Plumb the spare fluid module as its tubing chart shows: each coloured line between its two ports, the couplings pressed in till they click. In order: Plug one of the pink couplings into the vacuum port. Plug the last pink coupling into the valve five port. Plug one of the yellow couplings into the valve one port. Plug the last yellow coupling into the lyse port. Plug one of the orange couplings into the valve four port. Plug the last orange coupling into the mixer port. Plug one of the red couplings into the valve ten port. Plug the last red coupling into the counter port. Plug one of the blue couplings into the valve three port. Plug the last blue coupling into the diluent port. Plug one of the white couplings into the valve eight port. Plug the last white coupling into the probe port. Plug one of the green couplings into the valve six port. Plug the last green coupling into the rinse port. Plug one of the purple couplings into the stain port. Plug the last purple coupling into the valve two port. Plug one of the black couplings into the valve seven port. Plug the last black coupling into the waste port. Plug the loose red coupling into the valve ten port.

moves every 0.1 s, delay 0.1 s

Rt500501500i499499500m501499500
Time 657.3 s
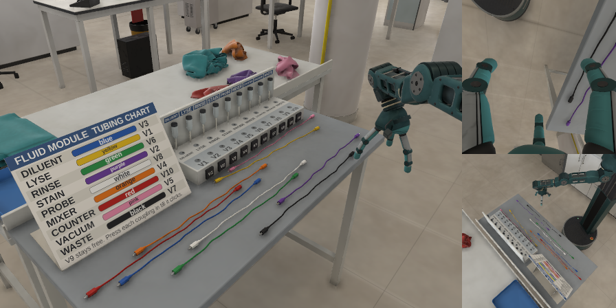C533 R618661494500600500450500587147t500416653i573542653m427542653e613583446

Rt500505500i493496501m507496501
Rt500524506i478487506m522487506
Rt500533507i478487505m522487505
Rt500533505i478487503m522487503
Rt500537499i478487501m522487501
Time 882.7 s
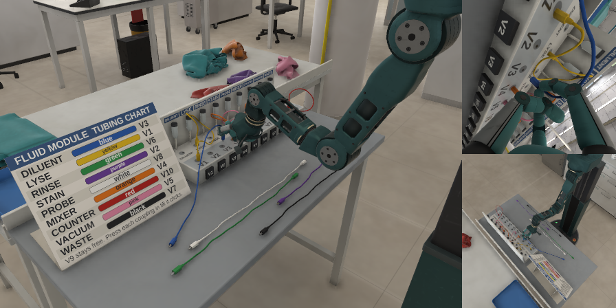C533 R495660525440555558456417534016t500530607i508505649m491505649e568630453

hold
hold
hold
R499501500494500498500
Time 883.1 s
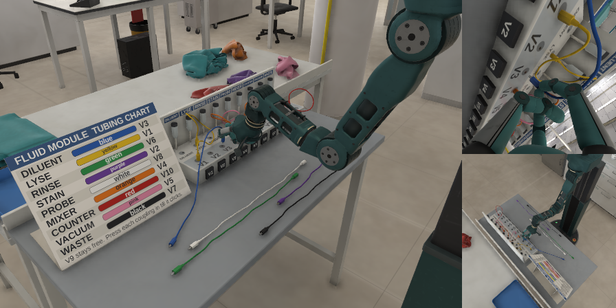C533 R495661525440555558456417534016t500530607i508505649m491505649e568630453

R499502501490500496500
R498503503492500496500
R498505504497500498500
R499505505
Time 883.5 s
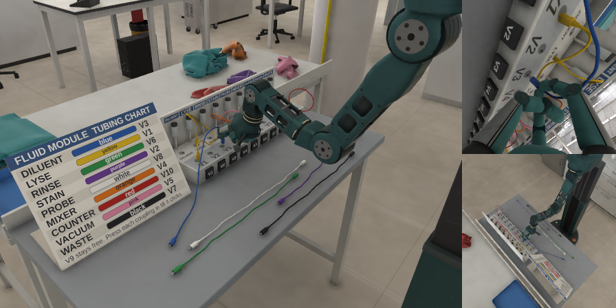C533 R495662526443563552453423542016t500529607i508505649m491505649e565628457

R499505505
R499504506
R499505505
R499505503
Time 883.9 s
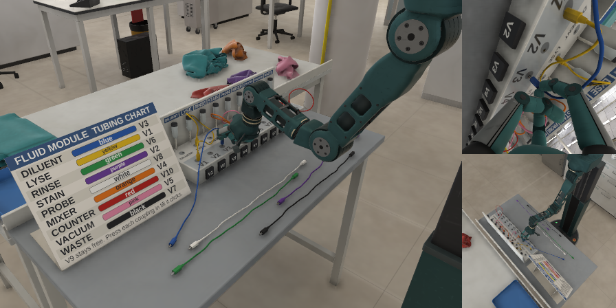C533 R495665528443563552453423542016t500530607i508505649m491505649e564627458

R500504500
R500503498
hold
hold
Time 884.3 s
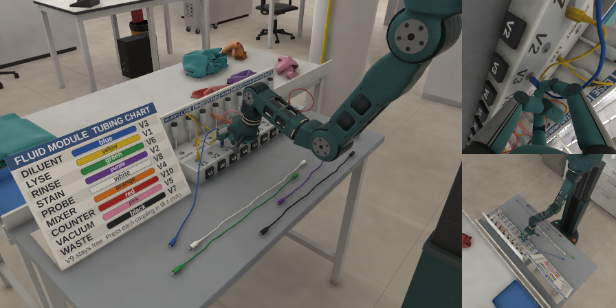C533 R494665528443563552453422542016t500530607i508505649m491505649e564627459

hold
R501505500
R501508500
R502511499
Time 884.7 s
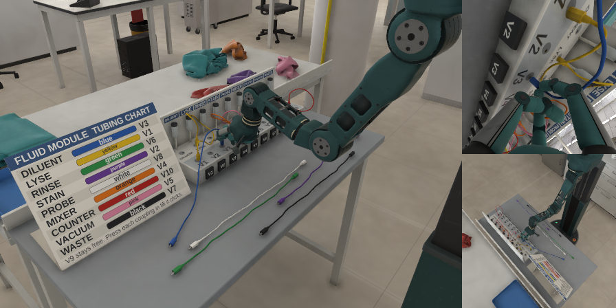C533 R494666528443563553453422542016t500530607i508505649m491505649e564627458

R502512498
R501512498
hold
R500506499
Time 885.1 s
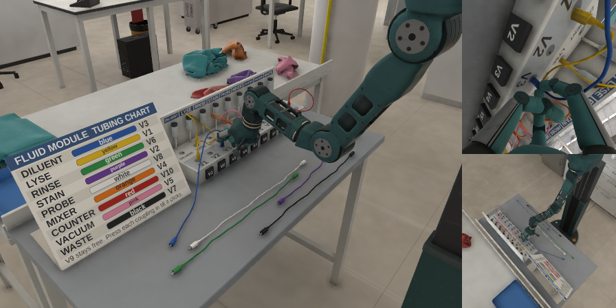C533 R495668528442562553454422541016t500530607i509505649m491505649e565627458

R500503499
hold
hold
R500503499
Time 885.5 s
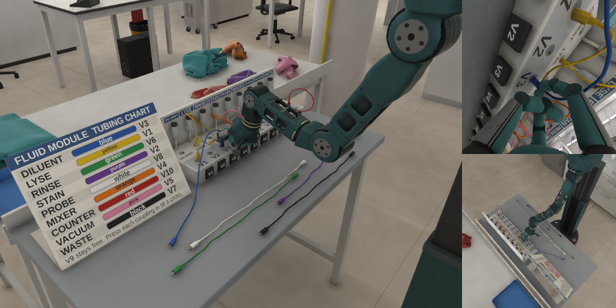C533 R495667528443563553453422542016t500529607i509505649m491505649e564627458

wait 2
R500500499
R500497500
R499497500
hold
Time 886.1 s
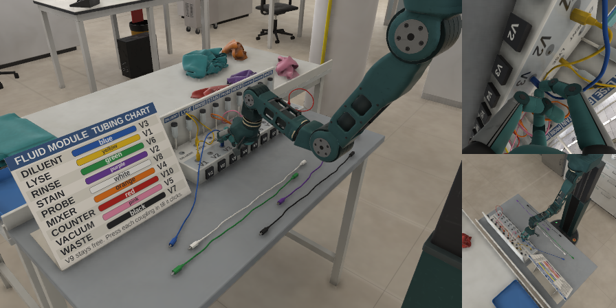C533 R495667528443563552453423542015t500530607i508505649m492505648e564627458

hold
Ri507504500m492504501
Ri509505499m491505499
Rt500500499i509505499m491505499
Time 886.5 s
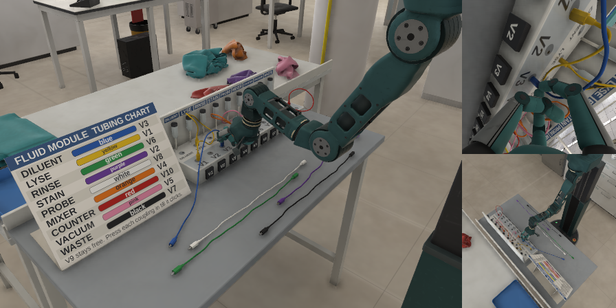C533 R494667528443563552453423542017t500529607i509505648m491505648e564627458

Rt500500498i509505500m489506500
Ri503502503m496502503
Ri500500504m501500504
Ri497498503m505497503
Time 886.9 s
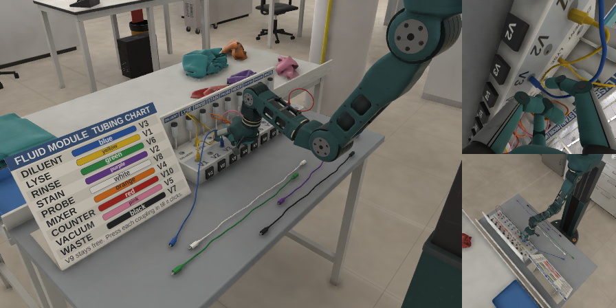C533 R494666528443563552453423542032t500530605i518511649m480511649e564627458

Rt500500501i497499502m504498502
Rt500500502
hold
hold
R507492494
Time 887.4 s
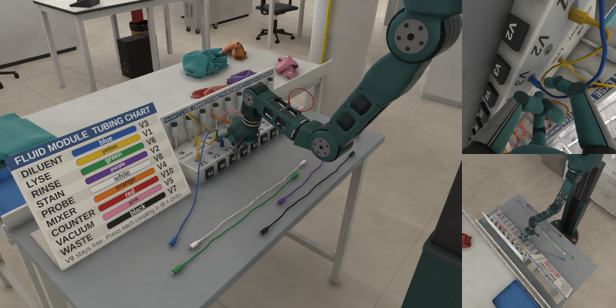C533 R494667528443563552453423542027t500530606i516509652m484509652e564627458

R514482488
R515468485
R510458486500501501500
R494458489498503505500
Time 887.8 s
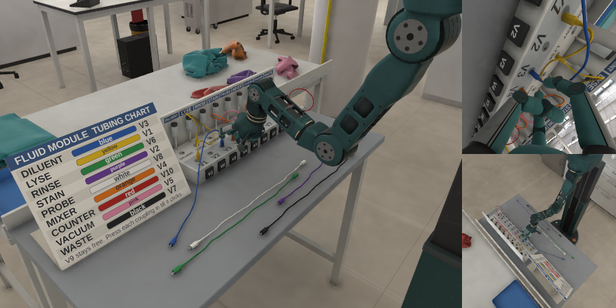C533 R499659524443563552453423542027t500530607i515509652m484509652e567629456

R477465491496506509500
R467473487494508512500
R465479481492510513500
R467483475490510513500
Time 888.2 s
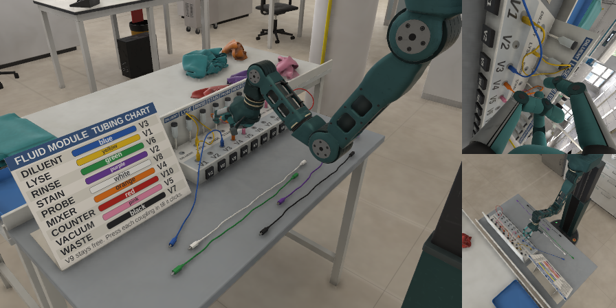C533 R492644519440559554465420549027t500530607i515509652m484509652e562627457

R469486472489510512500
R473489470487510510500
R475491470485510508500
R478495469484509505500
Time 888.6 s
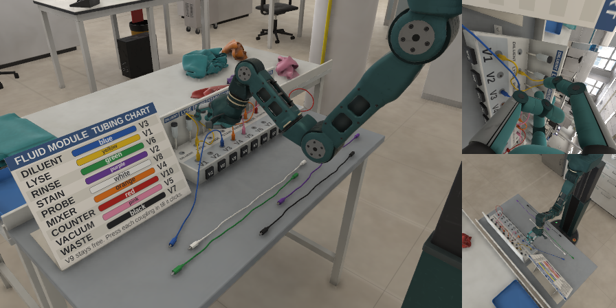C533 R479638508439558554487425565027t500530607i515509652m484509652e557625455

R481499469483509503500
R484501469482508502500
R487502469482507501500
R490504470482507499500
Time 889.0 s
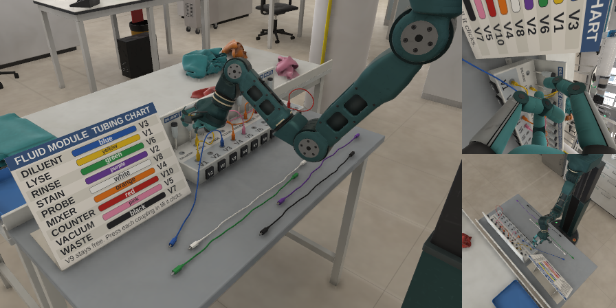C533 R470637495443567547501443582027t500530607i515509652m485509652e552623453

R492505472482506498500
R494507472481506498500
R495508473481506498500
R495509474482505498500
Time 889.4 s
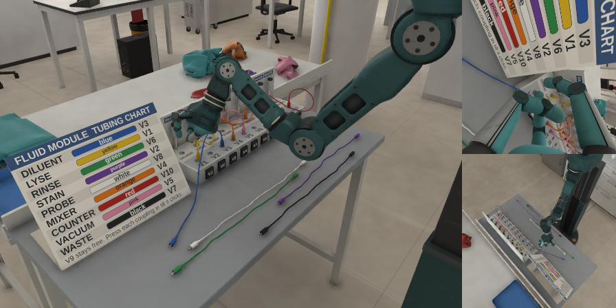C533 R467639482448579533509467594026t500530607i515509652m485509652e548622453

R496510475482505497500
R497511475481505497500
R497512476481505497500
R498514477481504497500
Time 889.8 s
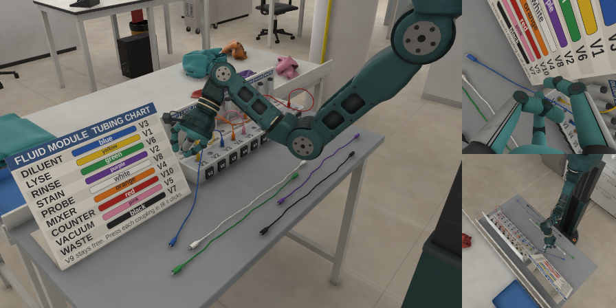C533 R465644470454587515516492598027t500530607i515509652m485509652e547621452

R499515477481504497500
R500515478481505497500
R500515479482505496500
R499515480482505496500
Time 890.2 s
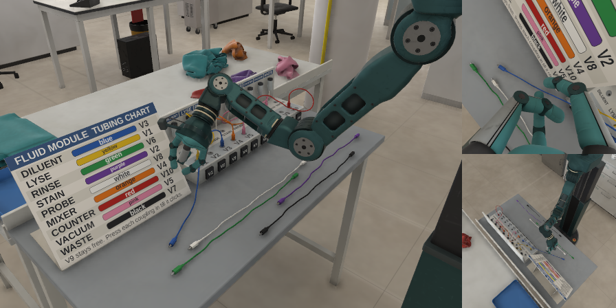C533 R464650460458591493523518595026t500529607i515509652m485509652e548622452

R499515480481504496500
R500516480481504497500
R501516480482505497500
R502517480482505496500
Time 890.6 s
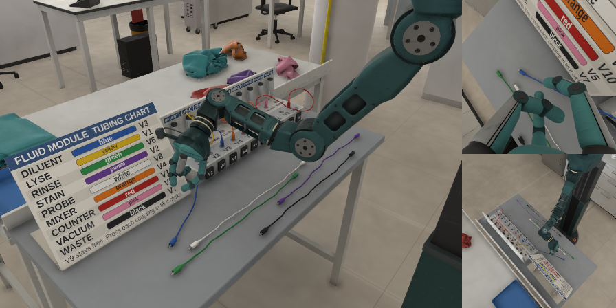C533 R464656450463588471531542585027t500530607i515509652m485509652e549622452

R502517481482505496500
R501519483484504497500
R501523486487503497500
R499529489492502498500
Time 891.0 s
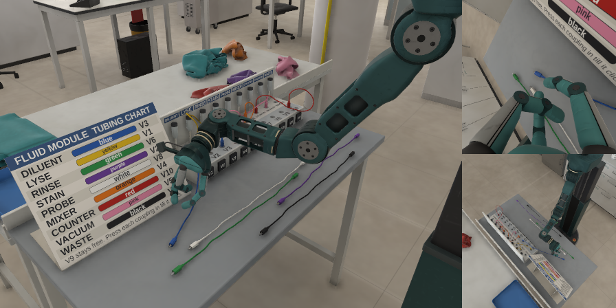C533 R465664442465580452540559570027t500530607i515509652m485509652e551623451

R498531491496501500500
R498526493
R499518495
R499508498
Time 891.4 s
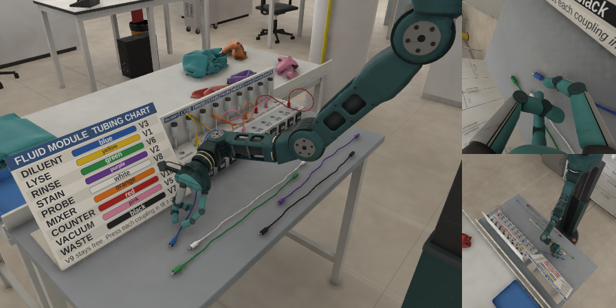C533 R464676437465576446542565564027t500530607i515509652m485509652e548622452

hold
R500500500
hold
R500501499
R498503496500500499500
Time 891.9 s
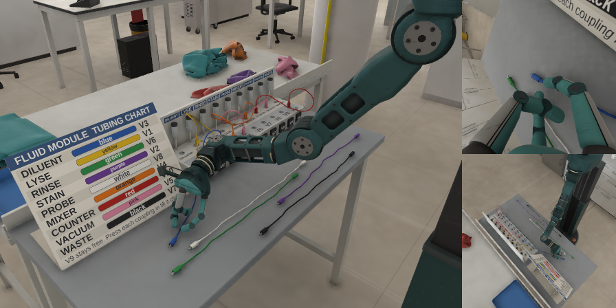C533 R464678437465576446542564564027t500530607i515509652m485509652e547621452

R496506493
R495508491
R495509491
R496509494
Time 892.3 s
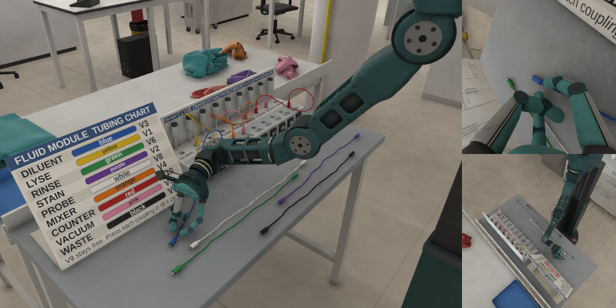C533 R463680434465577446542564564026t500529607i515509652m485509652e545620452

R498509496
R499509498
R500508499
R501508500i502501502m498501502
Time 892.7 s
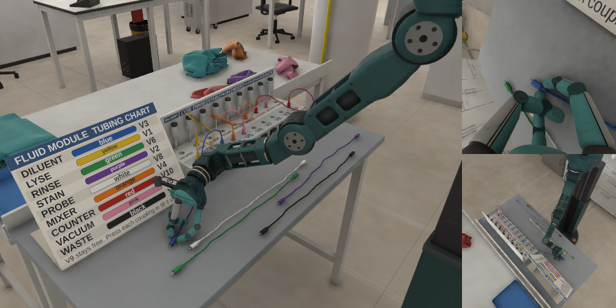C533 R461683432465576446542564564025t500530607i514508651m486508651e541617452

R502507499i505503503m496502503
Ri508504505m494504505
Ri510506505m492505505
Ri513508506m489506506
